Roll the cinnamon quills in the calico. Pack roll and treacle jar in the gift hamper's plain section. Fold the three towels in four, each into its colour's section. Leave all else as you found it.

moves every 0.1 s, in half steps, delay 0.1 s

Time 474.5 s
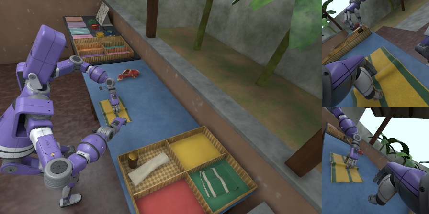C542 R455722443513591540529458586039t515520624i521574625m504575625r487575621e415674336 L430754516501600500456501590054t515487624i521418626m504417625r487418622e356679556

Lt500507500i500494500
Lt500506500m500498501
hold
Lt500499500i500501500m500501501r500502500
Lt501493500i500503500m500501500r500505500
Lt501485500i500507500m500504500
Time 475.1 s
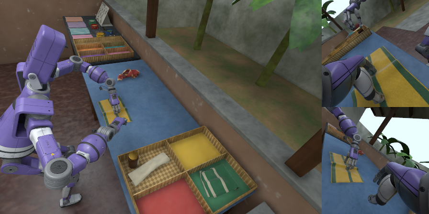C542 R455722443513591540529458586039t515520624i521574625m504575625r487575621e415674336 L430754516501600499456501590066t515495624i521413626m504414625r487414622e356679556

Lt501478498i500511499m500506499
Lt501479497i500511499m500507499r500503500
Lt501481497i500511499m500509499r500506500
Li500510499m500508500r500509500
Lt500497500i500507500m500507500r500509500
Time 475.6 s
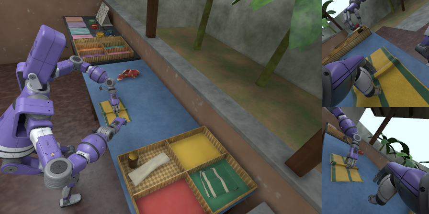C542 R455722443513591540529458586039t515520624i521574625m504575625r487575621e415674335 L430754516501600499456501590033t516471622i521424625m504422624r487420622e356679556

Lt499513503i500499501m500500501r500502500
L499504502500500500500m500499501
Lt499508502i500499501m500501501r500501500
Lt500503501
Lt500502500i500501500m500503500
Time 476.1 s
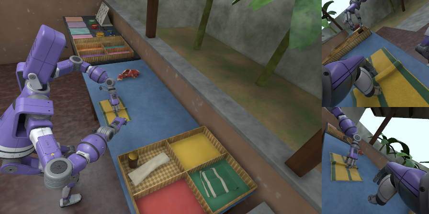C542 R455722443513591540529458586039t515520624i521574625m504575625r487575621e415674336 L430754516501600499456501590034t515476624i521428625m504427625r487426622e356679556

Lt500503500
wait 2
Lt500499500i500502500m500503500r500502500
L497506501499500502500t500497500m500501500r500506500
Lt501489498i500506499m500503499
Lt502481495i500511497m500505498
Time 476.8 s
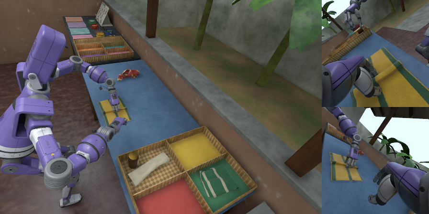C542 R455722443513591540529458586039t515520624i521574625m504575625r487575621e415674336 L430754516501600499456502590031t515476624i521430625m504430625r487432622e356679556

L499506502500500500500t502481495i500511497m500506498r500502500
L499504502i500508498m500505499r500502500
L499502502498500499500i500505499m500503500r500503500
Lt500495499i500506499m500503500r500503500
Lt500495499m500503500r500503500
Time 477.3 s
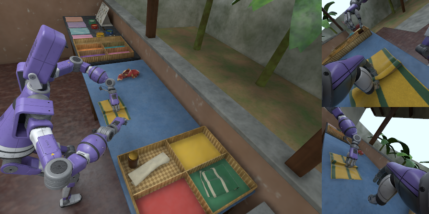C542 R455722443513591540529458586039t515520624i521574625m504575625r487575621e415674336 L430754516501600498456503590006t516459620i521439623m504436623r487437622e355680556

Lt500494499i500506499m500504500r500503500
L499502502500500500500t501493498i499507499
L499502502498500499500t501492497m500504499r500503500
Lt501492497i499508498m500505499r500503500
Lt500492498
Li500508498m500505499r500502500
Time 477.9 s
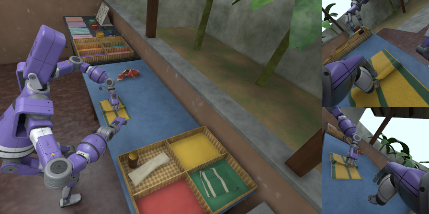C542 R455722443513591540529458586039t515520624i521574625m504575625r487575621e415674336 L430754516502600497456504590003t517458621i520441624m504439624r487441622e355680556

Lt500491497
Li500509497m500506498r500502500
Lt500490496
hold
Li500509497
Lr500501500
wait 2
L500502500
L500498500502500501500
L500494500e502488501
L500488500502500501500e503482502
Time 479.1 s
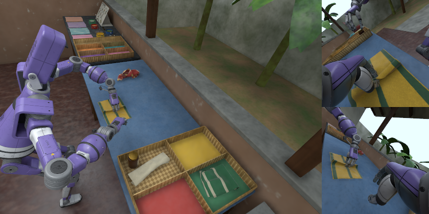C542 R455722443513591540529458586039t515520624i521574625m504575625r487575621e415674336 L430754516502600497456503590001t517457621i521443624m504440625r487445622e355680556

L500482500i499509497m501504499e501484503
L500478500502500501500e499488502
L500474500t500490496r500501500
L500470500
L500464500t500489496m500504499
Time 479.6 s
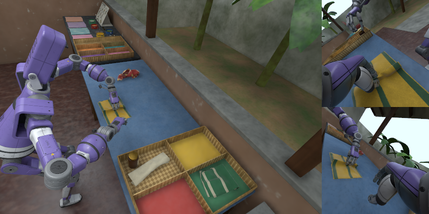C542 R455722443514591540529458586039t515520624i521574625m504575625r487575621e415674335 L430749516501600498456502590000t517457621i520443625m504443624r487445622e355676557

L501458498498500499500i500510497
L501452498497500498500r500501500
L500450500t500488496m500504498
L500452500497500501500i499511496m500505498r500502500e494476503
L500456500497500501500e496476502
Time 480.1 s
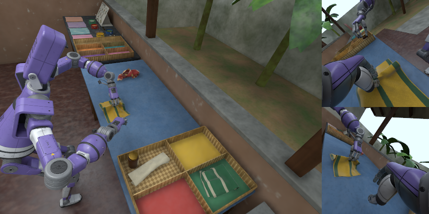C542 R455722443513591540529458586039t515520624i521574625m504575625r487575621e415674335 L430736516502600497456504590000t517457622i521443625m504444625r487447622e352671558

L499466502498500499500t500487495
L499476502498500499500
L500486500i500512496
Lr500501500
Lm501506498
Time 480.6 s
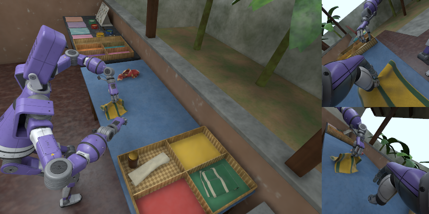C542 R455722443513591540529458586039t515520624i521574625m504575625r487575621e415674335 L430730516502600495456505590000t517457622i521442625m504444625r487448622e351668558

hold
Li499512495
Lt500486494
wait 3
R502496501 L500490500
R503490502 L500478500498498499500
R508482502497500501500 L500462500497496498500
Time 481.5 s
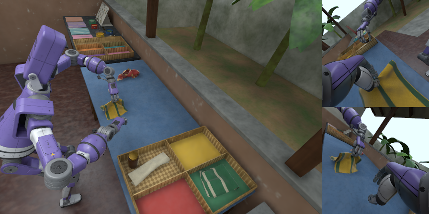C542 R455722443513591540529458586039t515520624i521574625m504575625r487575621e415674335 L430728516502600495456505590000t517457622i521443626m504444625r487449622e351668558

R512476503495500501500 L502452501497494498500
R514472504495500501500 L502444501497492498500
R514470504 L502440501497490498500e487470502
R514470504497500501500 L503444499497490498500
R514474504496500500500 L503450499497490498500
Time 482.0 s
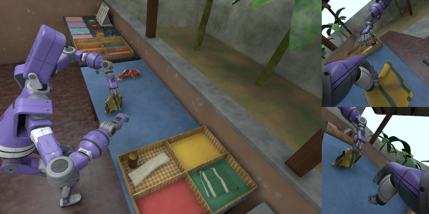C542 R459715444513592537530461587039t515520624i521574625m504575625r487575621e417673337 L431714516505600493450509586000t517457622i521443626m504444625r487449622e348663559

R514480504 L503462499496488500500
R516478505497500501500 L506464501497486498500
R514480504 L507468500497484498500
R515478502 L507470500497480498500
R516478500500498500500 L510472499498476496500
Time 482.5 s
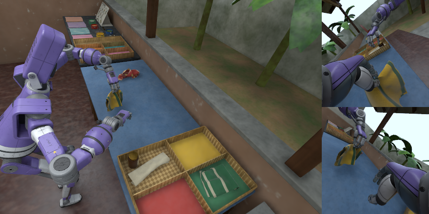C542 R462709445512593534530464588039t515520624i521574625m504575625r487575621e420672339 L432704516507599490439512578000t517457622i521443626m504444625r487449622e345659560

R513480501 L510474499498474496500
R515480502499498502500 L512474500496472495500e484478500
R515480502 L512476500496472495500
R516482500498498499500 L511476497498470496500
R514484499 L512478495498470496500
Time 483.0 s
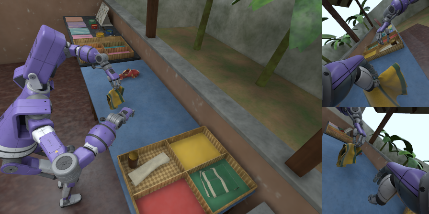C542 R467704445511593534529464589039t515520624i521574625m504575625r487575621e422673341 L435698516514599490422517561000t517457622i521443626m504444625r487449622e341655560

R513484501 L513482498498468496500
R514486504499498502500 L513482498498470496500
R512490503 L511484497498472496500
R513492501 L511486497499470497500
R513494501498500499500 L511486497499470497500
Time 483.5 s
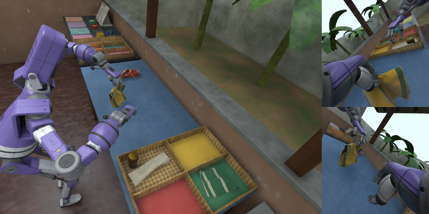C542 R470700445510594533527465590039t515520624i521574625m504575625r487575621e424672343 L439693515519598492409521536000t517457622i521443625m504444625r487449622e340649559

R513494501 L511486497499470497500
R512496503 L511488497499468497500
R511496502497500501500 L511488497500468496500
R511496502497498501500 L514486496500466496500
R512496503 L514488496500466496500
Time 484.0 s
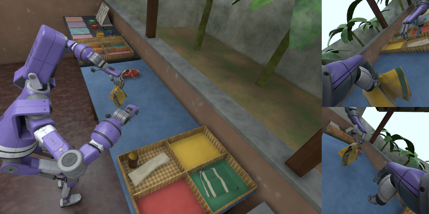C542 R473699446509594532527467590039t515520624i521574625m504575625r487575621e426673345 L442689515524597498403524509000t517457622i521443625m504444625r487449622e342644557

R513496501 L515488495500466496500
R512496500497500501500 L514490496500464496500
R511496502 L512490495501466494500
R510496503 L512490495501468494500
R511498502 L511492497500472496500
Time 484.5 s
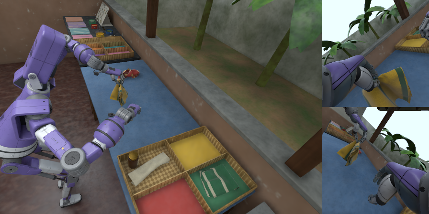C542 R476698446509595530526468591039t515520624i521574625m504575625r487575621e428673348 L446686514527596507406528479000t517457622i521443625m504444625r487449622e349640553

R509498501 L511494497499474497500
R506498501500498500500 L508494498501478498500
R506498501 L506494497502482497500
R504500500 L504496498501488498500
R502500501497500501500 L503498499500492500500
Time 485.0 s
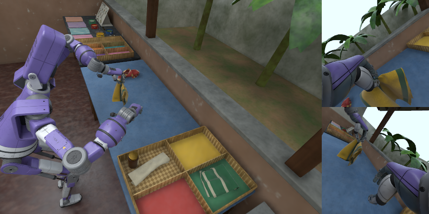C542 R478697446509595531526468591039t515520624i521574625m504575625r487575621e430673349 L448685514528595513413531461000t517457622i521443625m504444625r487449622e356637549

L502498501500496500500
R500500500500500500500 L500500500
hold
hold
hold
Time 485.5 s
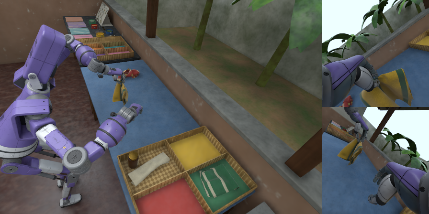C542 R479697446508595530526469591039t515520624i521574625m504575625r487575621e430673349 L448685514528595513415531458000t517457622i521443625m504444625r487449622e358637548

hold
hold
B500498500
B501495500
B501492500
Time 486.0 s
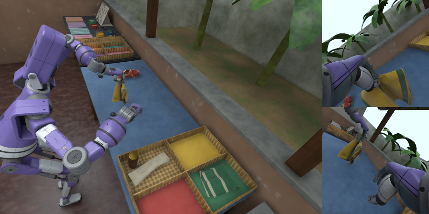C542 R479697446508595530526469592039t515520624i521574625m504575625r487575621e430673349 L448685513528595513414531458000t517457622i521443625m504444625r487449622e358637548

B502489500
B502487500
B503485500
B503483500
B503481500
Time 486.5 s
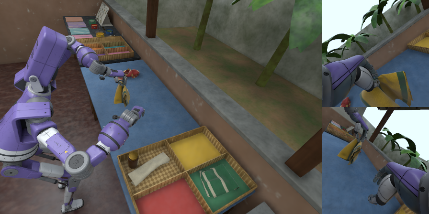C542 R483697441508595530526469592039t515520624i521574625m504575625r487575621e434673344 L452685508528595513414531458000t517457622i521443625m504444625r487449622e361637543

B503478500
B504476500
B505474500
B505473500
B505471500
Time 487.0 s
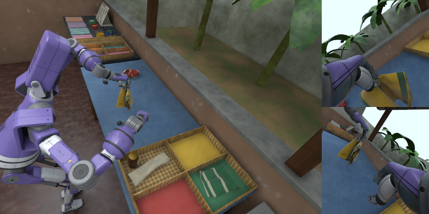C542 R490697430508595530526469591039t515520624i521574625m504575625r487575621e441673334 L460685498528595513414531458000t517457622i521443625m504444625r487449622e369637533

B505468500
B505467500
B506465501
B506465501
B506464500
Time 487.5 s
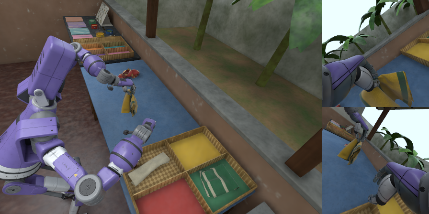C542 R501697416508595530526469592039t515520624i521574625m504575625r487575621e451673321 L470685483528595514415531458000t517457622i521443625m504444625r487449622e379637519

B507462500
B507461500
B507460500
B507459500
B507460500
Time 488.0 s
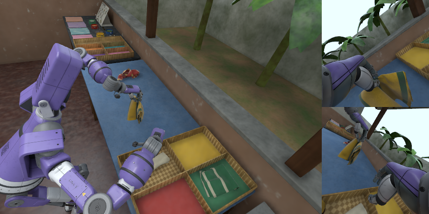C542 R513697399508595530526469592039t515520624i521574625m504575625r487575621e463673304 L482685467528595513415531458000t517457622i521443625m504444625r487449622e391637503

B507459500
B507459500
B507459500
B507458500
B507459500
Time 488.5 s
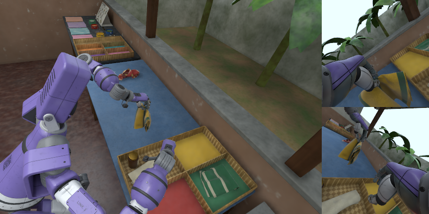C542 R526697382508595530526469592039t515520624i521574625m504575625r487575621e476673286 L495685449528595513415531458000t517457622i521443625m504444625r487449622e404637485

B507461500
B507460501
B506461501
B506462500
B506463500
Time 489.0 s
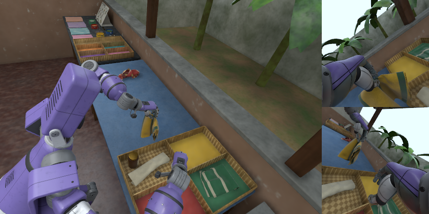C542 R539697364508595530526469592039t515520624i521574625m504575625r487575621e489673269 L508685432528595514415531458000t517457622i521443625m504444625r487449622e416637468

B506465500
B506467500
B506468500
B505470500
B505471500
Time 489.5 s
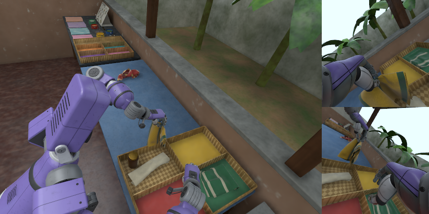C542 R551697348508595530526469592039t515520624i521574625m504575625r487575621e502673251 L520685415528595514415531458000t517457622i521443625m504444625r487449622e429637450

B504473500
B504475500
B504478500
B504479500
B503481500
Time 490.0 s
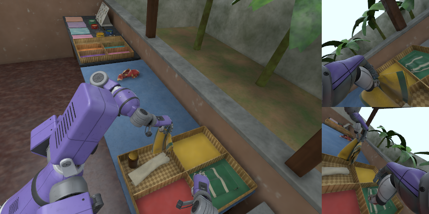C542 R557697338508595530526469592039t515520624i521574625m504575625r487575621e508673242 L527685406528595514415531458000t517457622i521443625m504444625r487449622e436637441

B503484500
B502486500
B502489500
B501492500
B501494500
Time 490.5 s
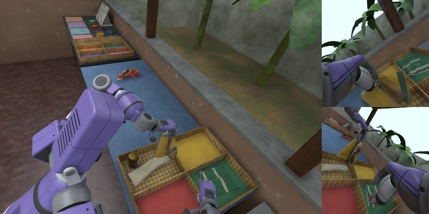C542 R562697332508595530526469592039t515520624i521574625m504575625r487575621e514673235 L532685399528595514415531458000t517457622i521443625m504444625r487449622e441637433

B501496500
hold
hold
hold
hold
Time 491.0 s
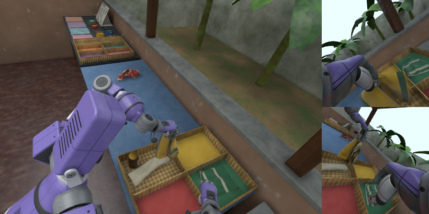C542 R563697331508595530526469592039t515520624i521574625m504575625r487575621e514673234 L532685398528595514415531458000t517457622i521443625m504444625r487449622e442637433

hold
hold
hold
hold
hold
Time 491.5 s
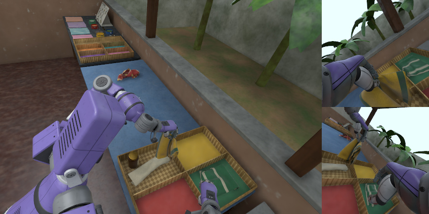C542 R563697331508595530526469592039t515520624i521574625m504575625r487575621e514673234 L532685398528595513415531458000t517457622i521443625m504444625r487449622e442637433

hold
hold
hold
hold
hold
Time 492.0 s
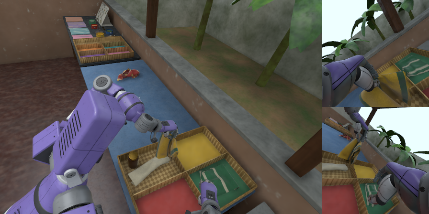C542 R563697331508595530526469592039t515520624i521574625m504575625r487575621e514673234 L532685398528595513415531458000t517457622i521443625m504444625r487449622e442637433

hold
hold
hold
hold
L500506500
L500514500
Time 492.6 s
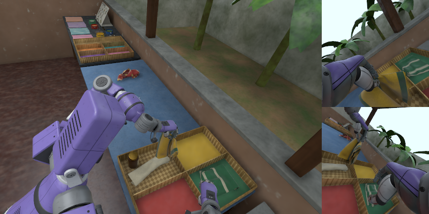C542 R563697331508595530526469592039t515520624i521574625m504575625r487575621e514673234 L532685398528595514415531458000t517457622i521443625m504444625r487449622e442637433

L501524503499500502500
L500532504
L500540504499500502500
L501544505
L501546505499500502500e507518504
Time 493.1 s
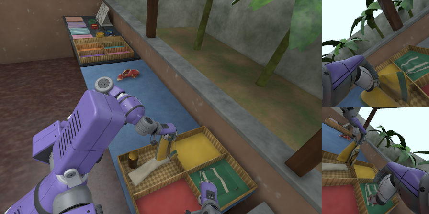C542 R563697331508595530526469592039t515520624i521574625m504575625r487575621e514673234 L532692399527595513414530458000t517457622i521443625m504444625r487449622e443641434

L501544505e508518502
L504538505499502502500e509516501
L506532506
L512526507499500502500
L522520510
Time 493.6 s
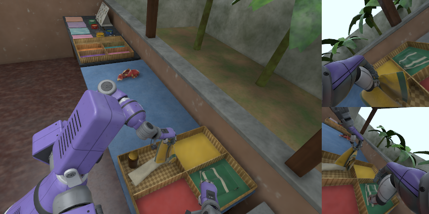C542 R563697331508595530526469592039t515520624i521574625m504575625r487575621e514673234 L533702401525596512414528458000t517457622i521443625m504444625r487449622e445645435

L534516517499500502500
L542516520499500502500
L545514522499500502500
L545514522e524506486
L545514522500500500500
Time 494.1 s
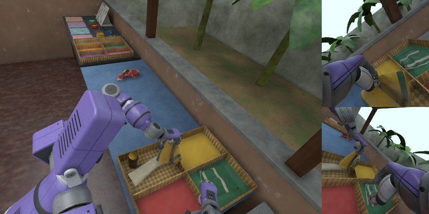C542 R563697331508595530526469592039t515520624i521574625m504575625r487575621e514673234 L542707405523597511413526458000t517457622i521443625m504444625r487449622e450649433

L543516521499500502500
L543516521
L543516521
L543518521500500500500
L542520520e526514483
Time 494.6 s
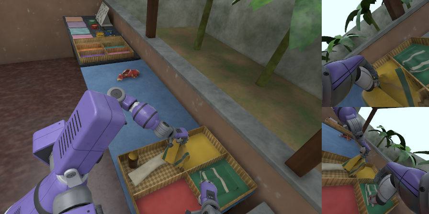C542 R563697331508595530526469592039t515520624i521574625m504575625r487575621e514673234 L554711411522597511413524458000t517457622i521443625m504444625r487449622e456652430

L540526519e528512479
L540530519e529522482
L537534519e526530483
L536534521
L529532514
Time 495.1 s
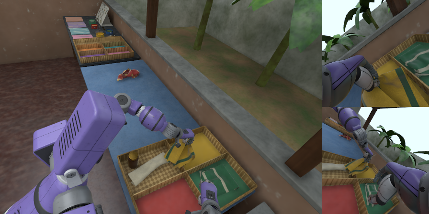C542 R563697331508595530526469592039t515520624i521574625m504575625r487575621e515673234 L565720416522597510412524458000t517457622i521443625m504444625r487449622e465659424

L521520508
L509510505
hold
L500500500
hold
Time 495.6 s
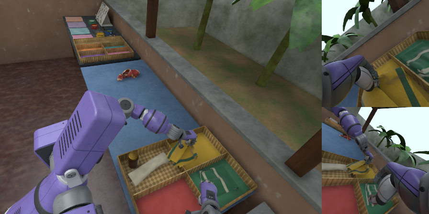C542 R563697331508595530526469592039t515520624i521574625m504575625r487575621e515673234 L569723418522597511413524458000t517457622i521443625m504444625r487449622e467662422

hold
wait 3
L507508504
L515516506
L523526511
L531532514
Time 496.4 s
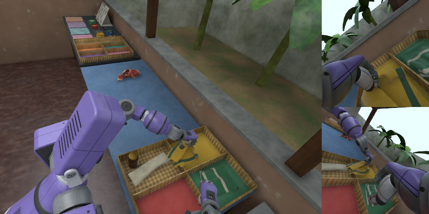C542 R563697331508595530526469592039t515520624i521574625m504575625r487575621e515673234 L571726419522597511413524458000t517457622i521443625m504444625r487449622e468663421

L533538515
L531536514
L527538513
L521538512
L519538511
